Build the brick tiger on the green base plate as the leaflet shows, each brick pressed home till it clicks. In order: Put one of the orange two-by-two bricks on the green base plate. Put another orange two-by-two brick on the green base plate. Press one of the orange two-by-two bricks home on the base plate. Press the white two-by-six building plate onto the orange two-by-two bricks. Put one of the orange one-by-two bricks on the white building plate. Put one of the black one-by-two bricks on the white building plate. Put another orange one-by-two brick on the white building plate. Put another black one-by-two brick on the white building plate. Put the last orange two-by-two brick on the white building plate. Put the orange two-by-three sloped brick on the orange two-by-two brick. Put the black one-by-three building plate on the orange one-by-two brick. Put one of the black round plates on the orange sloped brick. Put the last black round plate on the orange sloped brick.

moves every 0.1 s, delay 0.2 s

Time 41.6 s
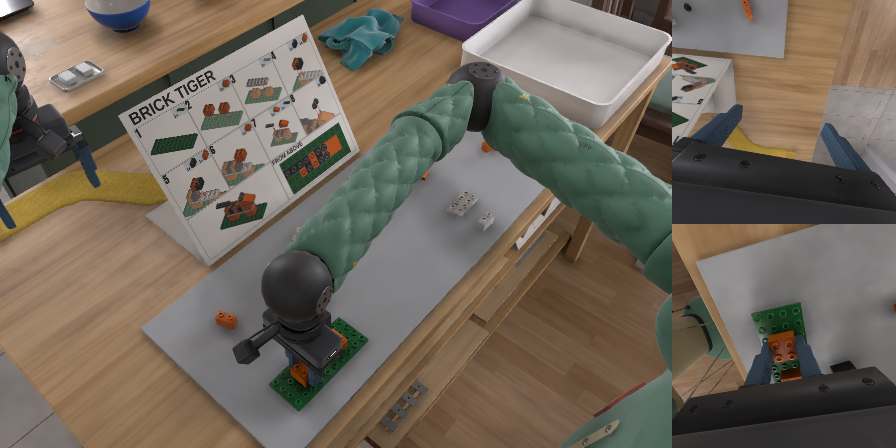C547 R486700358501600500426500567031e561647458 L400641392500600500424500435110e410638278

R501501497
R500502498
R499502499
R499501499
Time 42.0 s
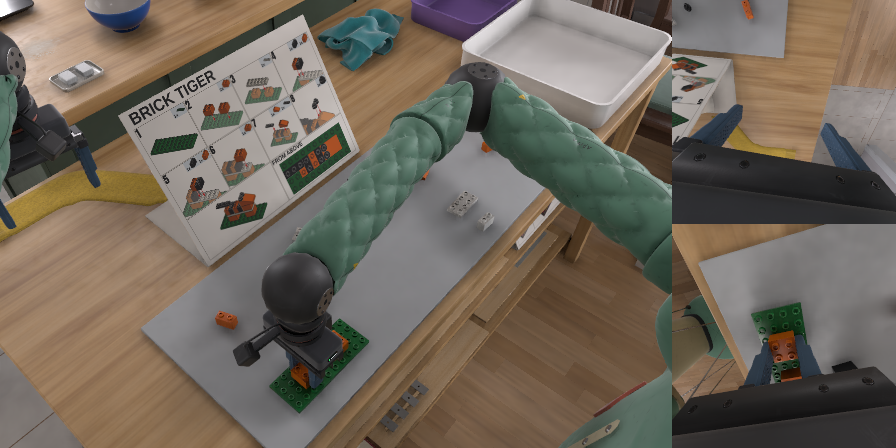C547 R486700357501600501426501567031e560646458 L400641392500600500424500435110e410638278

R499501500
R499502501
R500502502
R502502501
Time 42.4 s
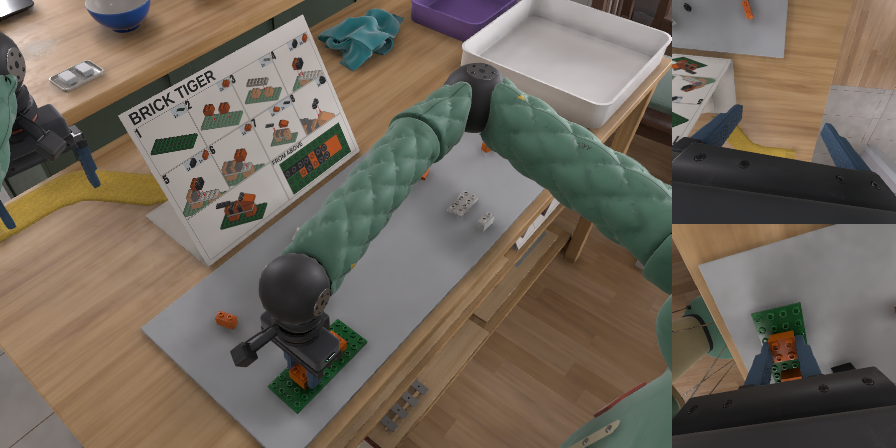C547 R485700357502600500426501567031e560647457 L400641392500600500424500435110e410638278

R503501501501501500500
R502501501501502500500
R502502500500501500500
R503502500500498500500
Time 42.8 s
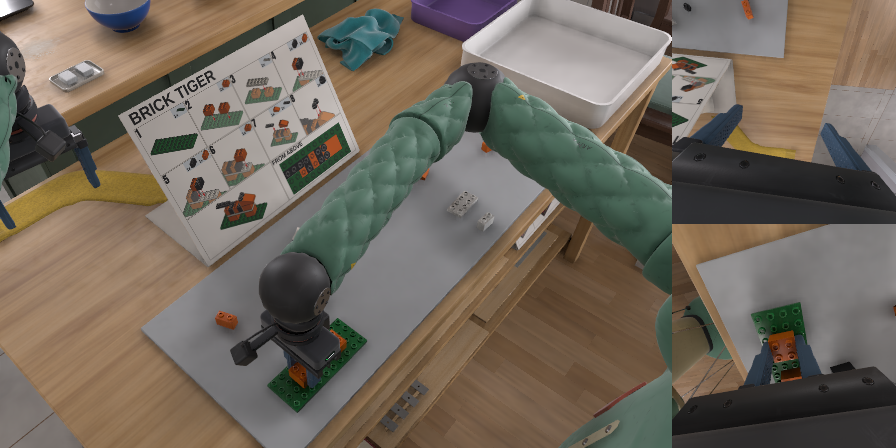C547 R485700358501600501426501568031e560646458 L400641392500600500424500435110e410638278

R502501500500496500500
hold
R502502500500500500500
R502502499500501500500
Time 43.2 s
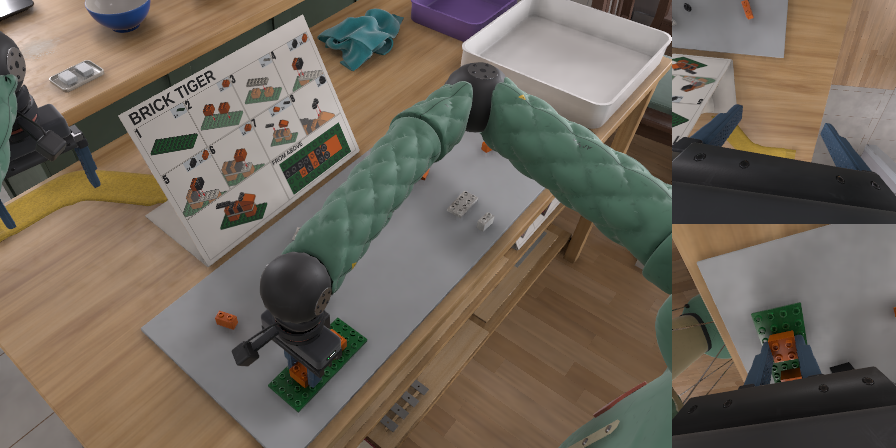C547 R485700358501600501424501566031e560647458 L400641392500600500424500435110e410638278

R502502499500501500500
R502502499500501499500
R502502500
R501502500500502500500
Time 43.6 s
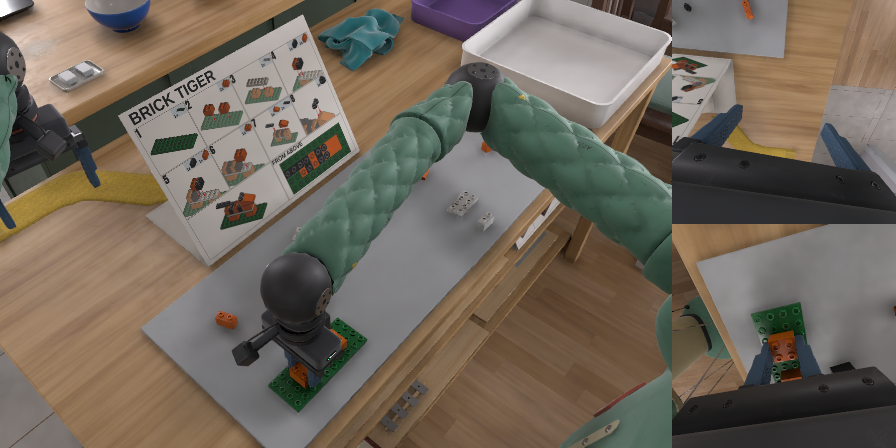C547 R485700358501600501425501567031e560647458 L400641392500600500424500435110e410638278

R501502499500503500500
R502501499
R501502499500499500500
R501502500500497500500
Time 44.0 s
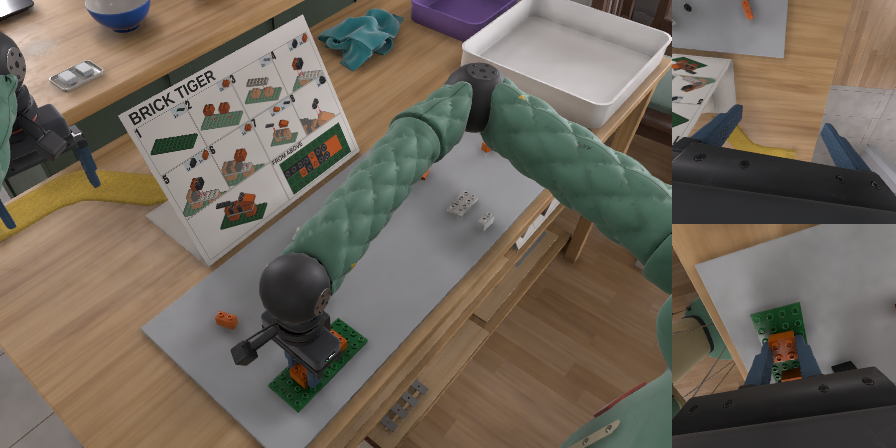C547 R486700357502600501427501568031e560647458 L400641392500600500424500435110e410638278

R501501499
R501501499500501500500
R500502499500503500500
hold
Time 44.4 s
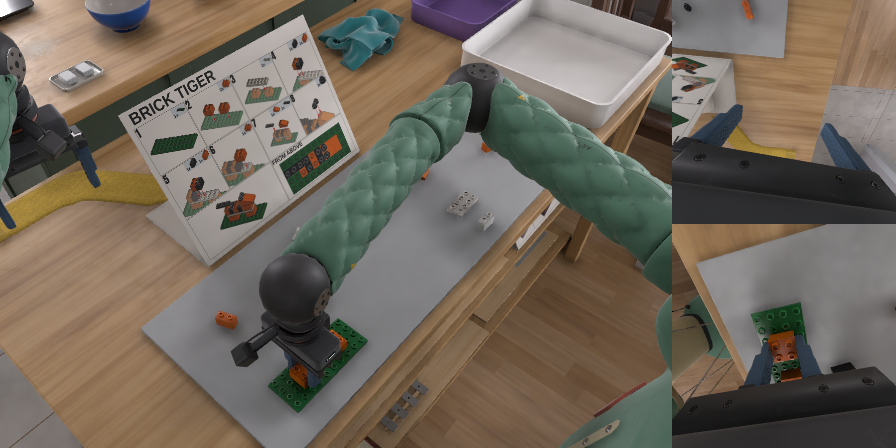C547 R485700357502600501426501567031e560647457 L400641392500600500424500435110e410638278

R501502500500500500500
R501501501500497500500
hold
R502502501500500500500
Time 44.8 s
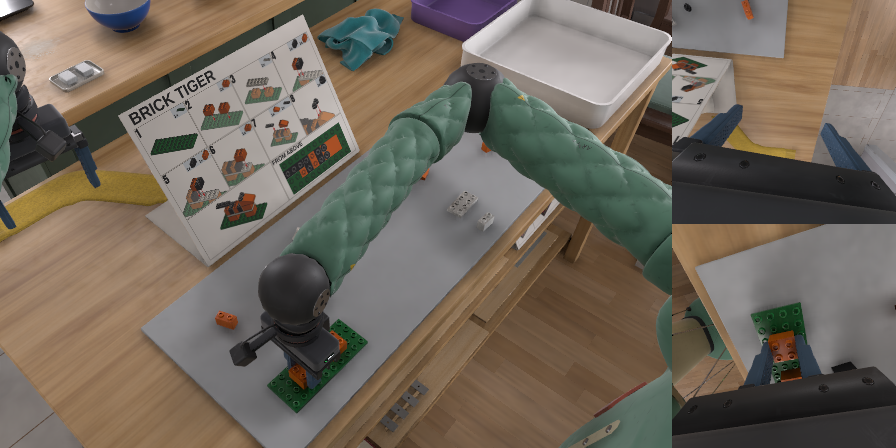C547 R485700357502600501426501567031e560647457 L400641392500600500424500435110e410638278

R502502500500503500500
R503502500500503500500
R503502501500501500500
R502502501500498500500
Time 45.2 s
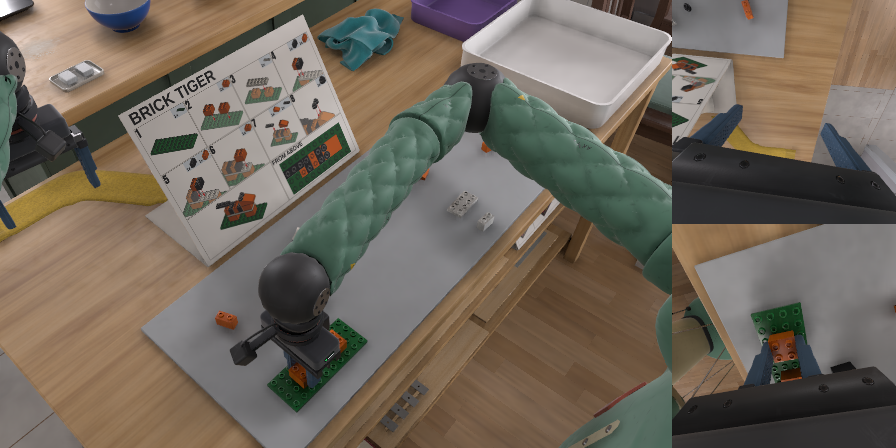C547 R485700358502600501427501568031e560647458 L400641392500600500424500435110e410638278

R502501500500496500500
R502502499500498500500
R502502499500502500500
R502502498500504500500
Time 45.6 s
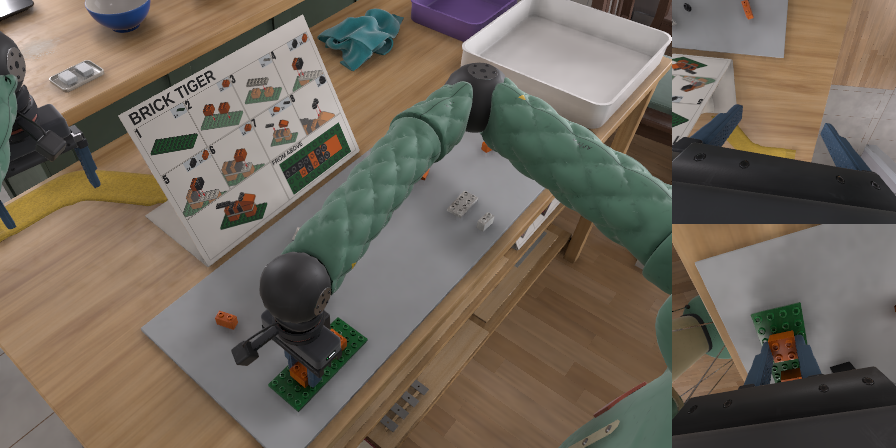C547 R485700358502600501425501566031e560647458 L400641392500600500424500435110e410638278

R502501498500502500500
R501501498500498500500
R500502498500496500500
R499502499
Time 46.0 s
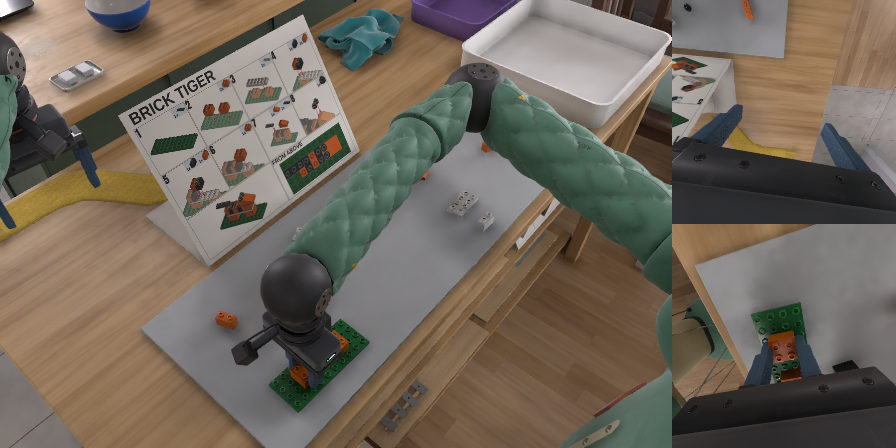C547 R486700357502600501427501568031e560647458 L400641392500600500424500435110e410638278

R500502500500501500500
R501501500500504500500
R500502501
R500502501500499500500
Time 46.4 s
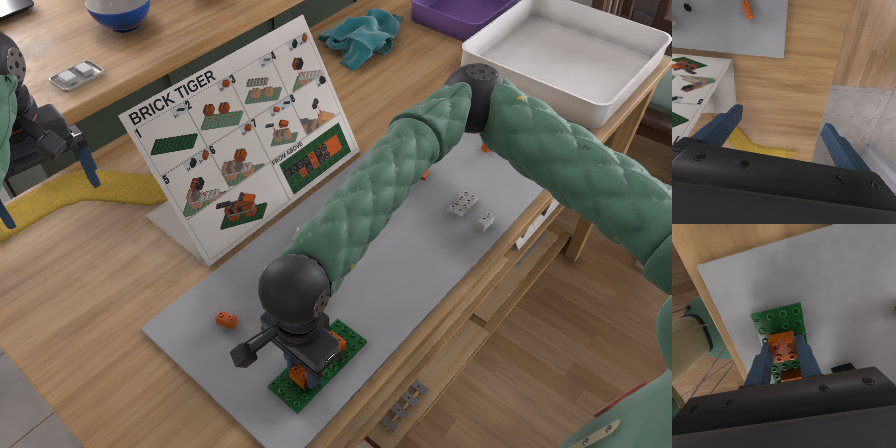C547 R485700357502600501427501568031e560647457 L400641392500600500424500435110e410638278

R501502501500496500500
R502501502
R502502501500501500500
R503502501500503500500
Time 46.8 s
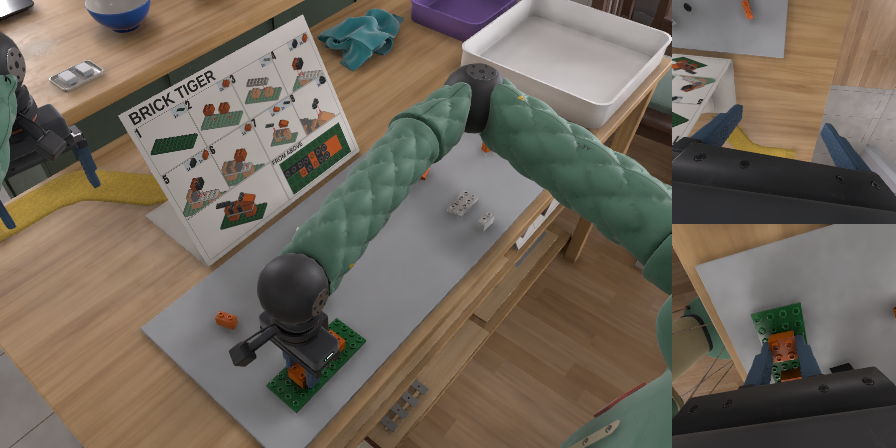C547 R485700358502600501425501566031e560647458 L400641392500600500424500435110e410638278

R503502500500503500500
R503502500500500500500
R503501500500497500500
R503502500500497500500
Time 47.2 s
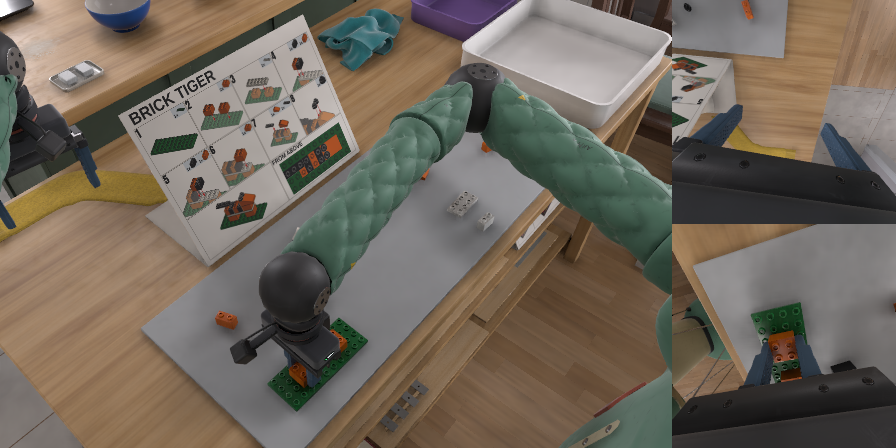C547 R485700358502600501427501569031e560647458 L400641392500600500424500435110e410638278

R502502499500499500500
R502502499500502500500
R503501498500503500500
R502502498
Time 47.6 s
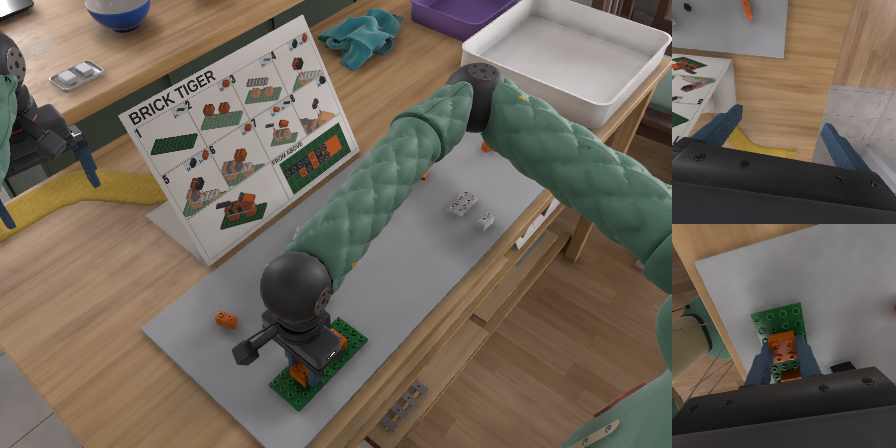C547 R486700358502600501426501568031e561647458 L400641392500600500424500435110e410638278

R501502499500498500500
R501502499500496500500
R500501498500498500500
R500502498500502500500
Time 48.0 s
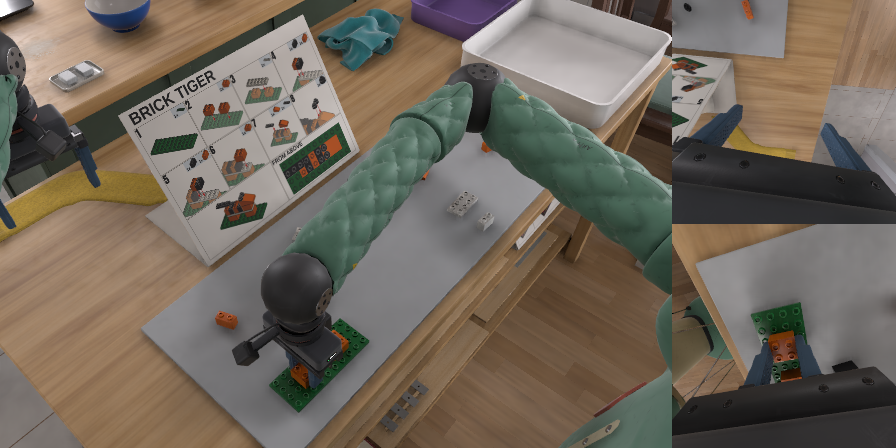C547 R486700357502600501426501567031e560647458 L400641392500600500424500435110e410638278

R501502499500504500500
R501502499500502500500
R500501500500498500500
R499502500500496500500
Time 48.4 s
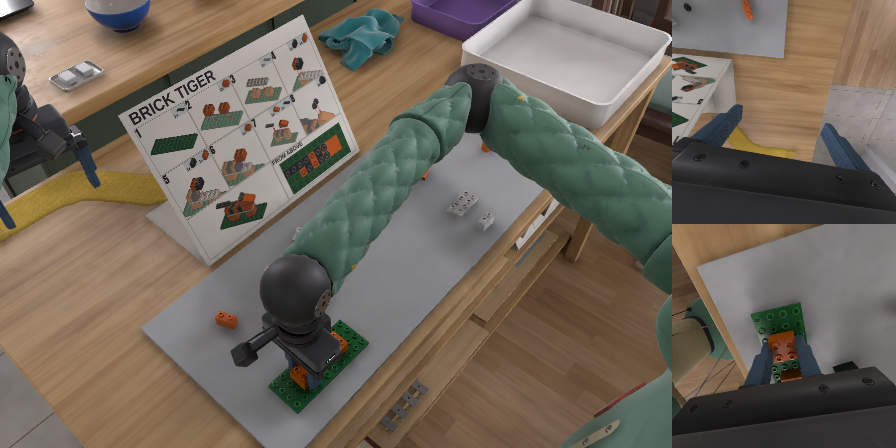C547 R486700357502600501427501569031e560647457 L400641392500600500424500435110e410638278

hold
R501502499500501500500
R501501500500504500500
hold
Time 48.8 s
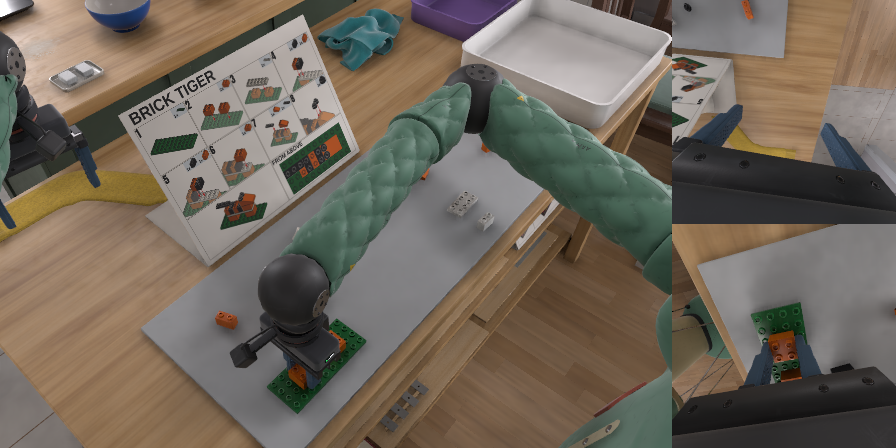C547 R485700357502600501426501567031e560647457 L400641392500600500424500435110e410638278

R500502501500500500500
R501502501500497500500
R502502502500497500500
R503502501500500500500
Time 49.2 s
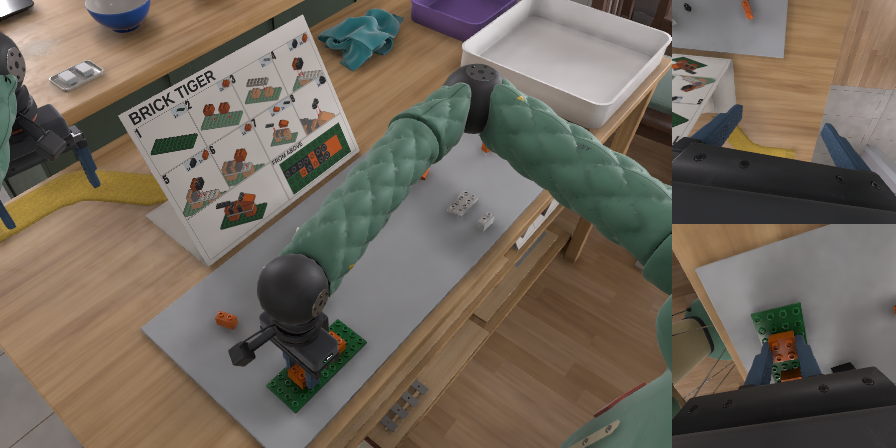C547 R485700357502600501426501567031e560647457 L400641392500600500424500435110e410638278

R504502501500503500500
R503501500500503500500
R503502499500500500500
R502502499500497500500
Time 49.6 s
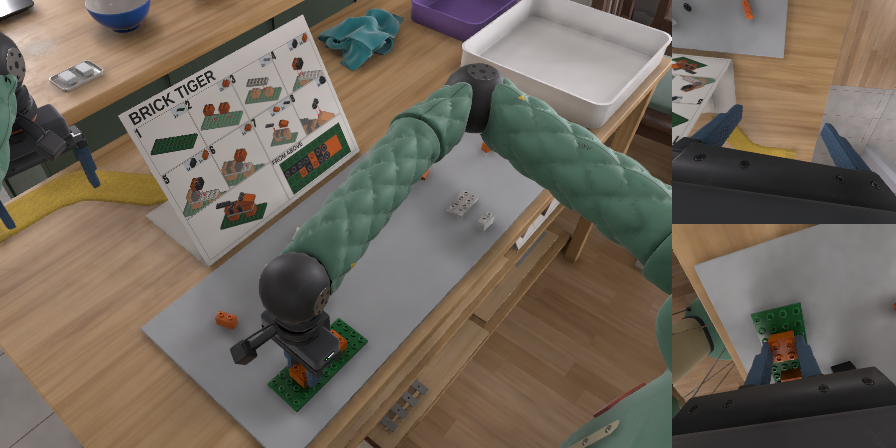C547 R485700358502600501427501569031e560647458 L400641392500600500424500435110e410638278

R501502499500496500500
R501501499500499500500
R501502498500502500500
R501502499500503500500
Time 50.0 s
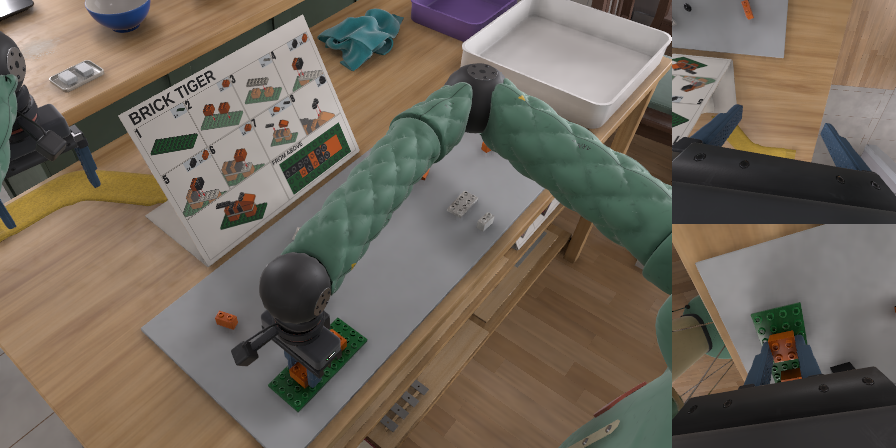C547 R485700358502600501426501567031e560647458 L400641392500600500424500435110e410638278

hold
R502501500500499500500
R501502500500497500500
hold
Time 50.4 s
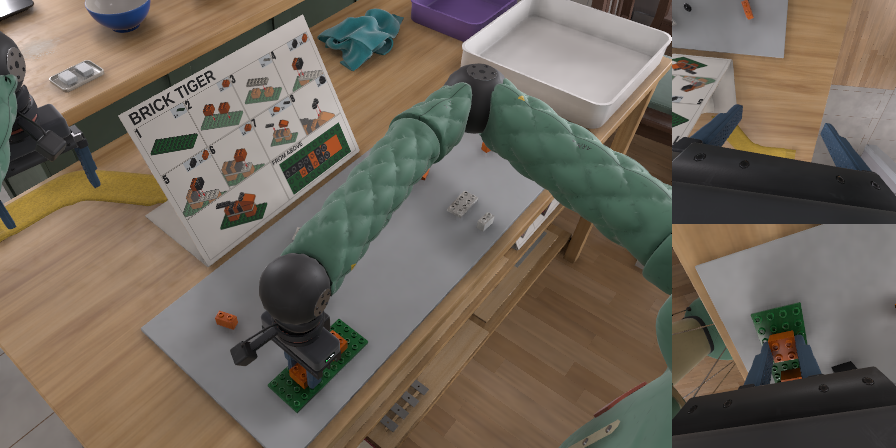C547 R485700357502600501427501568031e560647458 L400641392500600500424500435110e410638278

hold
R502501499500502500500
R502502500500504500500
R501502500500502500500
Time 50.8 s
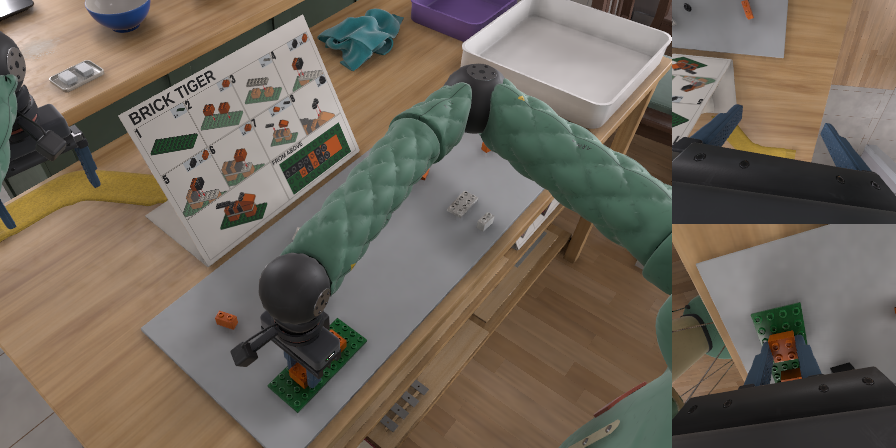C547 R485700357502600501426501567031e560647458 L400641392500600500424500435110e410638278

R500502500500498500500
R501501501500496500500
R501502500500498500500
R502502500500502500500
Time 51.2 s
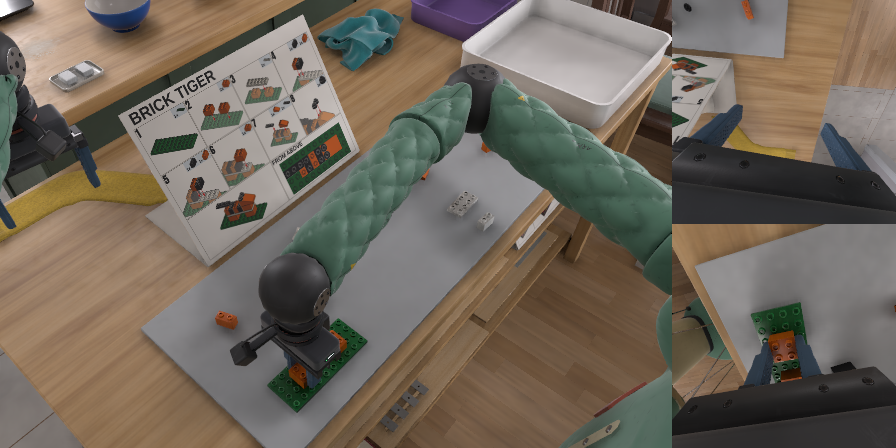C547 R485700358502600501425501567031e560647458 L400641392500600500424500435110e410638278

R502502500500504500500
R503502499
R502501500500499500500
R502502500500496500500
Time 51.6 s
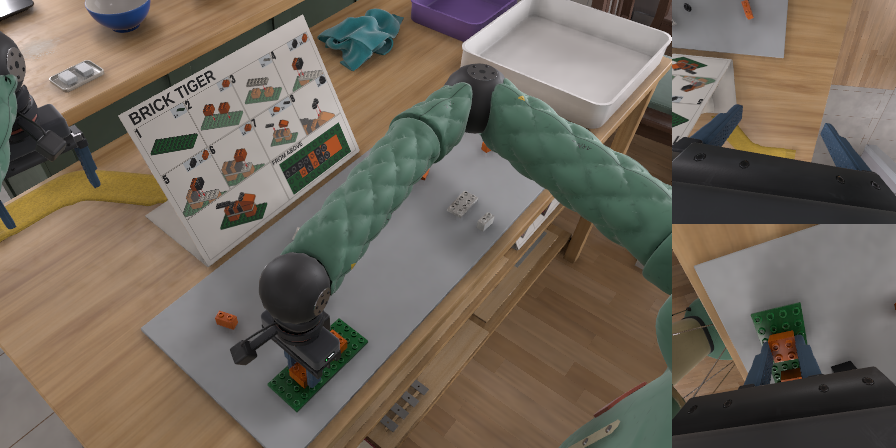C547 R485700358502600501427501569031e560647458 L400641392500600500424500435110e410638278

R502502499
R503502499500500500500
R502501499500503500500
R501502498500503500500
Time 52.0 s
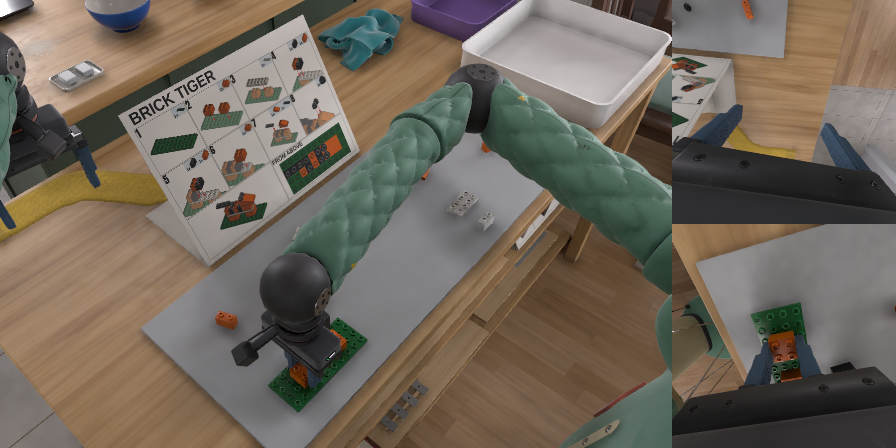C547 R486700358502600501426501567031e560647458 L400641392500600500424500435110e410638278

R500502498500500500500
R500502499500497500500
R500502500500497500500
R500501500500499500500
